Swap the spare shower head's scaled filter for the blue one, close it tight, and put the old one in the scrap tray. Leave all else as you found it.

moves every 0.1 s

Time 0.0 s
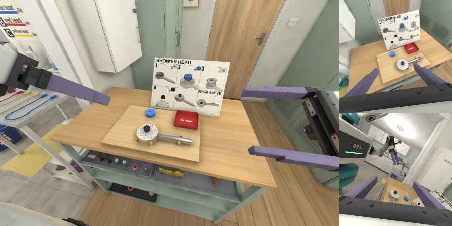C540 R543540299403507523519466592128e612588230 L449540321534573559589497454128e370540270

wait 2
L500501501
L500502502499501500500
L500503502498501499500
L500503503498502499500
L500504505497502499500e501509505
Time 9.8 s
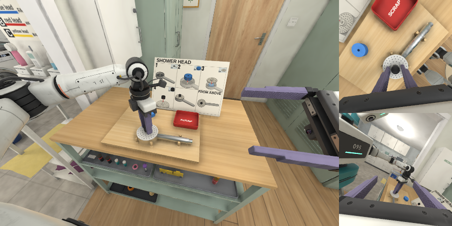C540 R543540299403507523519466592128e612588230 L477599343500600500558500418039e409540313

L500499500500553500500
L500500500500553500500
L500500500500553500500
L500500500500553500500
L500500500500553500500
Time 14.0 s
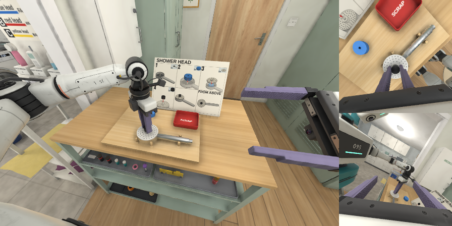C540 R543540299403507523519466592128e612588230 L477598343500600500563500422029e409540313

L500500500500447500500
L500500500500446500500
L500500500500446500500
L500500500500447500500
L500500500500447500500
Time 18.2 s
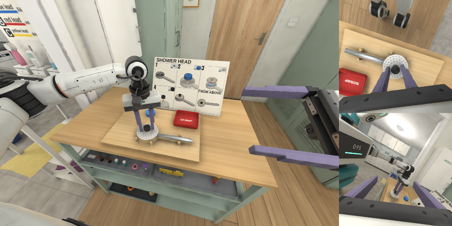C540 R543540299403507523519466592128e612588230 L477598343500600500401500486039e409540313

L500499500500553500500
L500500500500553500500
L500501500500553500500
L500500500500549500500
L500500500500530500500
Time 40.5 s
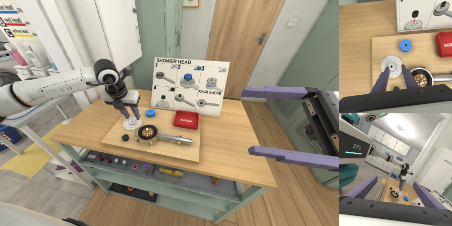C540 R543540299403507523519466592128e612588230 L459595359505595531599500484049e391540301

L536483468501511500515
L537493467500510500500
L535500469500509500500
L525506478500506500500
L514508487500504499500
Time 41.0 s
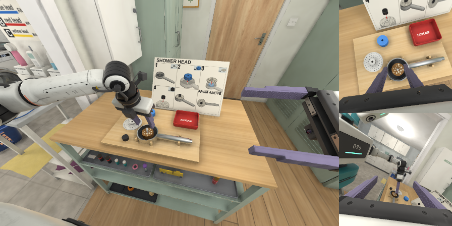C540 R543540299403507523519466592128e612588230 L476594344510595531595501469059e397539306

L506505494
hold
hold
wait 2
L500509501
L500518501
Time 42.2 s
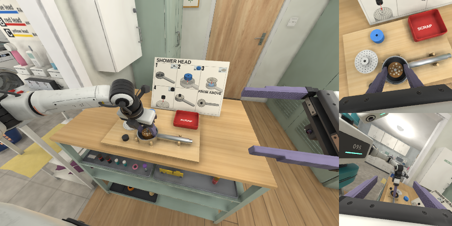C540 R543540299403507523519466592128e612588230 L477605344511595530595500468059e397544306

hold
hold
L500500500500500501482
hold
L500500500
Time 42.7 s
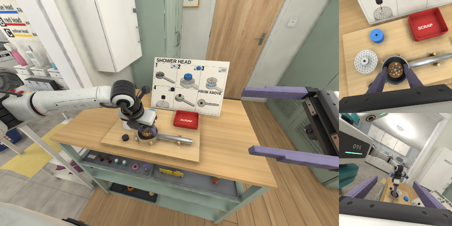C540 R543540299403507523519466592128e612588230 L477605344510595530595501468053e397544306

hold
hold
hold
L500491500
L500481500
L500470500
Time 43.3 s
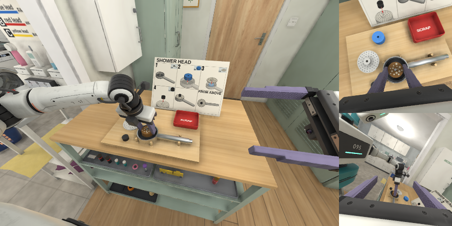C540 R543540299403507523519466592128e612588230 L477601344510595531595500468052e397542306

L503465501
L519472509500502500500e518487513
L537484519500505500500e533490521
L545493524500506500500
L546498524500507500500
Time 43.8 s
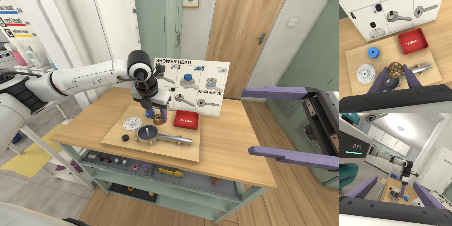C540 R543540299403507523519466592128e612588230 L493589352512595529592500461052e411537314

L546502524501507499500
L546504525501507499500
L546507525501507499500
L545511524501507499500
L541519521501507499500
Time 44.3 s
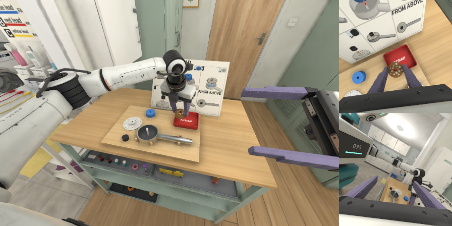C540 R543540299403507523519466592128e612588230 L518593365516595526586500449052e435538321

L534527518501506499500
L519529511
L505525504
L499517501
L499510500501500500500
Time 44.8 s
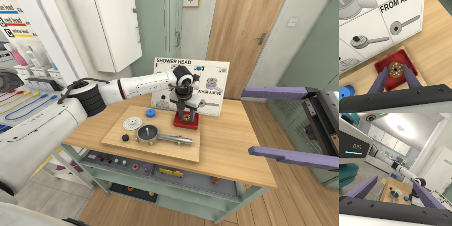C540 R543540299403507523519466592128e612588230 L525605368518595527584500445052e444544321

L500505500
hold
hold
L500501500500500500514
L500501500500500500510
hold
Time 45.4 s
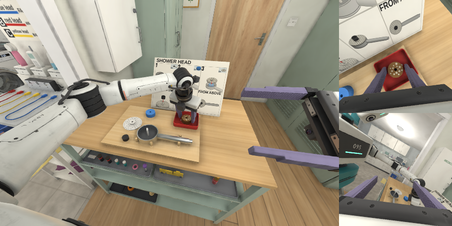C540 R543540299403507523519466592128e612588230 L525606368518595527584500445065e444544321

hold
hold
L500499500
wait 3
L500489500
L497478501
L479477506500496500500
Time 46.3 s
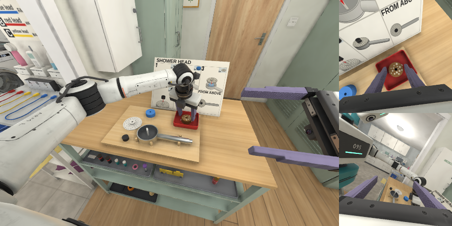C540 R543540299403507523519466592128e612588230 L525602369518595527584500445062e444542321

L459484511499492500506
L448490515499490500500
L446496515499489500500
L447499514500488500500
L447501514500488501500
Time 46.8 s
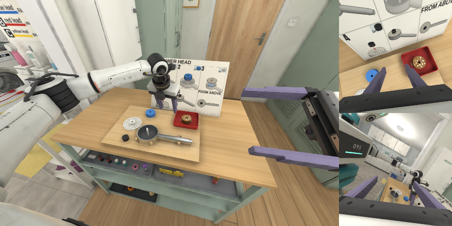C540 R543540299403507523519466592128e612588230 L498596376513595530593499462068e425540319

L448503514499489501500
L453506513499491500500
L466507509500494500500
L481507505500496501500
L492504502
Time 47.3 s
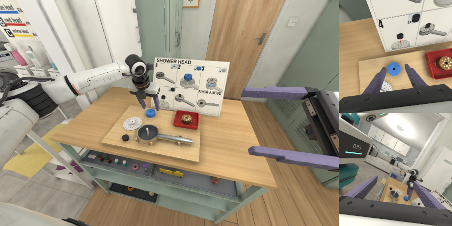C540 R543540299403507523519466592128e612588230 L477598382508595530597499476068e413542315

hold
hold
hold
hold
L498507501
L497514501500499500500
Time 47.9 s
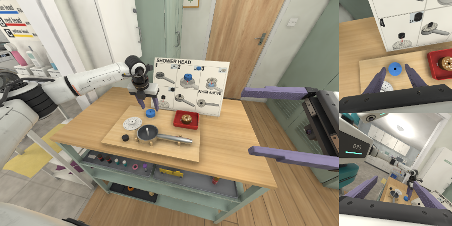C540 R543540299403507523519466592128e612588230 L476600382507595530597500477068e412542315

L497515501
L499513500
L500510500
L500506500
L500503500
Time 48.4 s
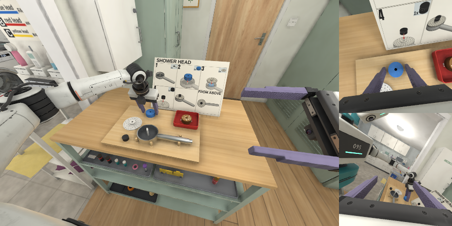C540 R543540299403507523519466592128e612588230 L475606382507595530597500478068e412545314

hold
hold
L500500500500500500473
hold
hold
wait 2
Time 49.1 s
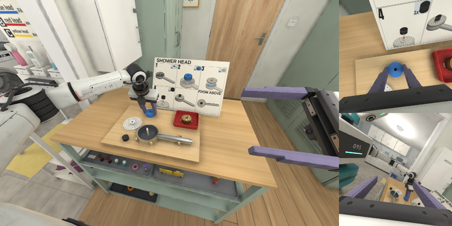C540 R543540299403507523519466592128e612588230 L475607382507595530597500478051e412545314

hold
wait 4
L500498500
L500493499e497493499
L500480493500501500500
L501468484500502500500
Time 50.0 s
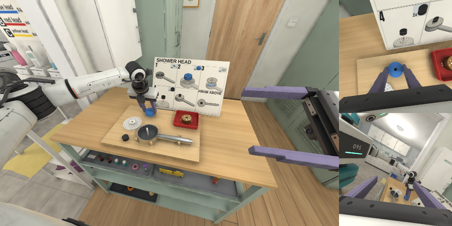C540 R543540299403507523519466592128e612588230 L475602381507595531597500477050e411542314

L502468470500503500500
L503474458500504500500
L503483452499504500500
L503490449499503500500
L503497450499503500500
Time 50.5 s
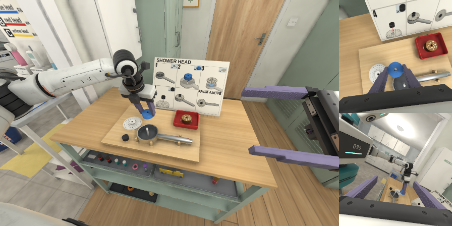C540 R543540299403507523519466592128e612588230 L476590358509595531596500471050e402538309

L502502454499503500500
L502506468498502500500
L501507483
L501505493499501500500
hold
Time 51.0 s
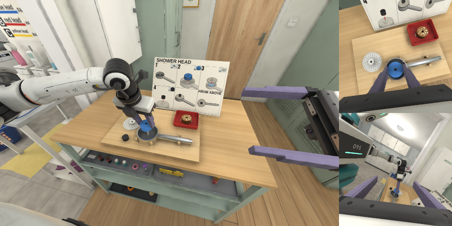C540 R543540299403507523519466592128e612588230 L477592344510595530595500468050e398539307

L500500499
hold
hold
hold
L500504500
L500509500
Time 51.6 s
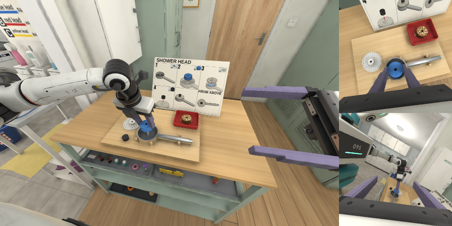C540 R543540299403507523519466592128e612588230 L477592343510595530595500468050e398539307

L500514500
L500517500
L499521500
L500521500e500505499
L500516500e499502499
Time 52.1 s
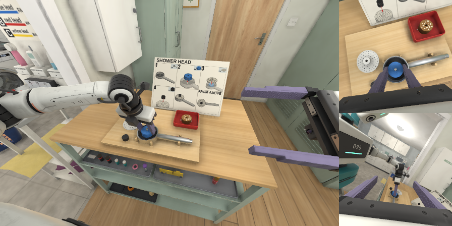C540 R543540299403507523519466592128e612588230 L477603343510595530595500468050e397543306

L500510500
hold
L500501500
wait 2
L500501500500500500514
L500501500500500500508
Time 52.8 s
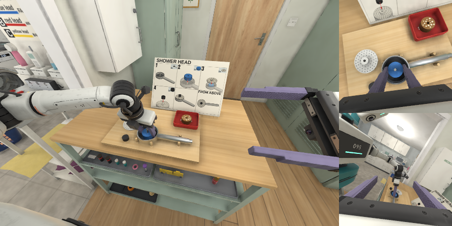C540 R543541299403507523519466592128e612588230 L477605343510595530595500468050e397543306

hold
hold
hold
hold
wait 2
L500493500
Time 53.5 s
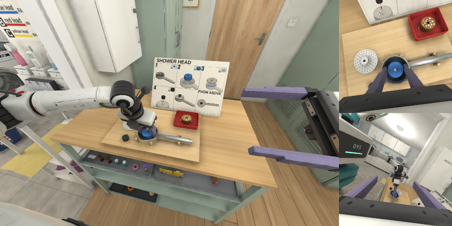C540 R543540299403507523519466592128e612588230 L477605343510595530595500468058e397543306

L500485500
L500476500
L497471503500499500495
L485476514499496500500
L471485526499492500490
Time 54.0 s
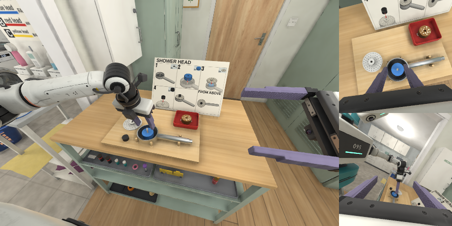C540 R543540299403507523519466592128e612588230 L476594345510595530595500469058e396539306

L464496532499490500500
L463504533499490501494
L466513531500490501500
L471519526500491500500
L482519516500494500500
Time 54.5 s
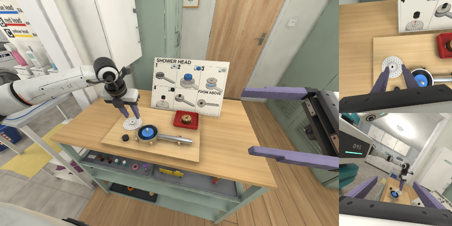C540 R543540299403507523519466592128e612588230 L457596362504595529599500487044e391540301

L492515507500497501500
L498508502
L500503500501499500500
hold
L500500500
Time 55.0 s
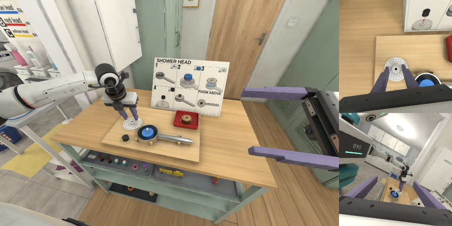C540 R543540299403507523519466592128e612588230 L453601365502595530600500492044e391542301

hold
hold
hold
L500509500
L500517500
L500516500e500501500
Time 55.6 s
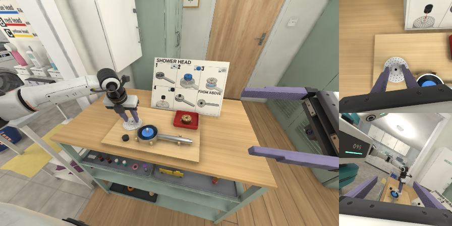C540 R543540299403507523519466592128e612588230 L453606365502596530600500492044e391543301

L500509501
L500504500
hold
hold
L500500500500500500475
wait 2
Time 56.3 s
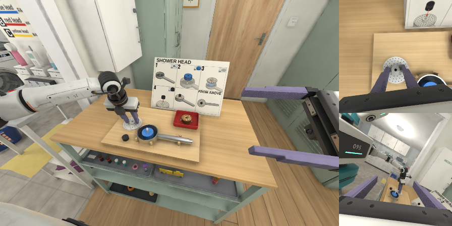C540 R543540299403507523519466592128e612588230 L453607365502595530600500492044e391543301

hold
hold
hold
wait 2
L500497500
L500493500500501500500
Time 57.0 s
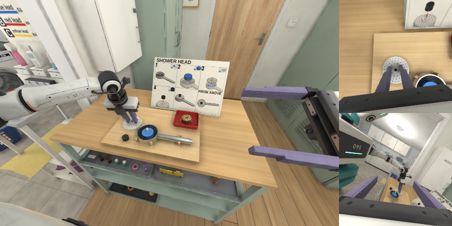C540 R543540299403507523519466592128e612588230 L454607365502595530600500492029e391542301

L503482497500503500500
L509471492500505500500
L518468485500507500500
L526473477499508500500
L532481472499509500500
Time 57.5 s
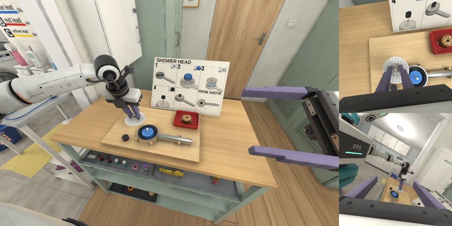C540 R543540299403507523519466592128e612588230 L461593358506595529598500481029e392539302

L534489470500509500500
L532497472500508500500
L528502476499506500500
L518505484499504500500
L509506491
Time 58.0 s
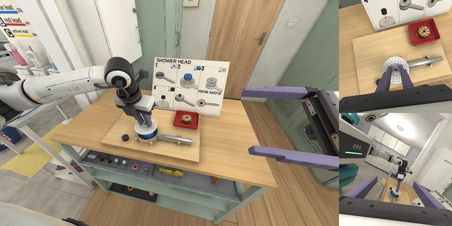C540 R543540299403507523519466592128e612588230 L477592344509595528595500468029e398539307

L503504496
hold
L500500501
L500500501500501500500
hold
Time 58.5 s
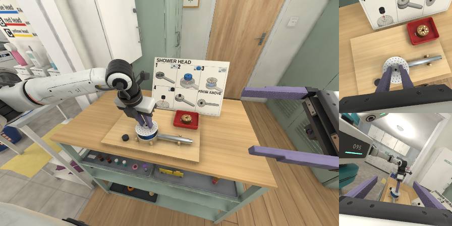C540 R543540299403507523519466592128e612588230 L477593344510596528595500467029e399539307

hold
L500500500
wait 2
L500504500e500497500
L500508500
L500512500
L500515500
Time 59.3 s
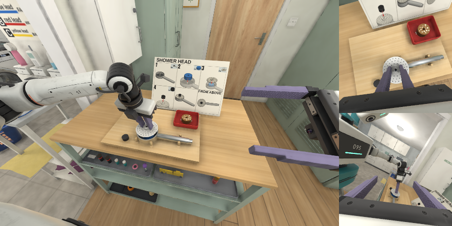C540 R543540299403507523519466592128e612588230 L477596344510596528595500467029e398539307

L500513500
L500509500
hold
L500501500
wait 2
L500501500500500500515
hold
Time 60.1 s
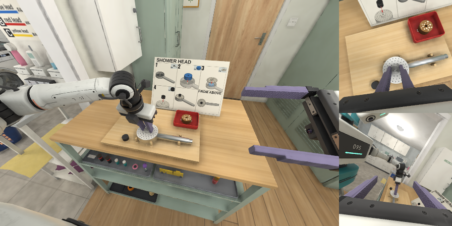C540 R543540299403507523519466592128e612588230 L477600344509596528595500467029e398541307

hold
hold
hold
hold
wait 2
L500487500
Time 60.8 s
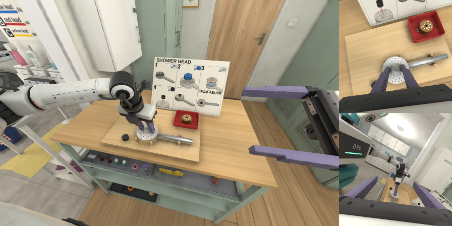C540 R543540299403507523519466592128e612588230 L477600344509596528595500467044e398541307

L498477500500498500500
L489480498497493500500
L480488496494487500500
L476495496493484500500
L475499495492484500500
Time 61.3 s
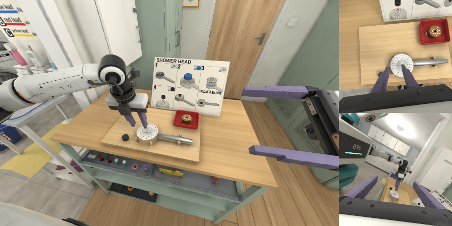C540 R543540299403507523519466592128e612588230 L470592343505597523599498484044e395538305

L476502495492484500500
L478504495493484500500
L479505495493484500500
L479507495493484500500
L479512496493484500500
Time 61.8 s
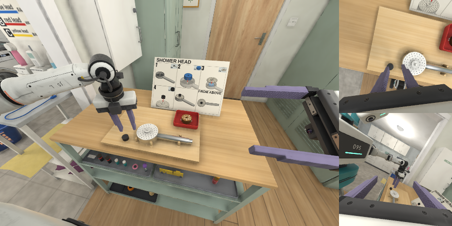C540 R543540299403507523519466592128e612588230 L456595340501600508598498519044e390538300

L482515496493485500500
L488515497494488500500
L494514498496491500500
L497508499498495501500
hold
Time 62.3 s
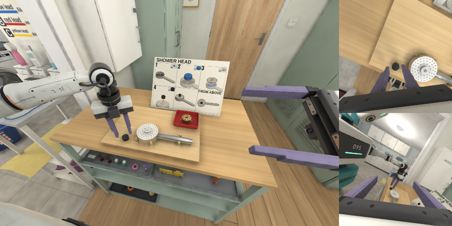C540 R543540299403507523519466592128e612588230 L451601338500600500594500535044e388540298

L500500500500500500500
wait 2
L500511500
L500521500
L501519500
L501511500e500499500
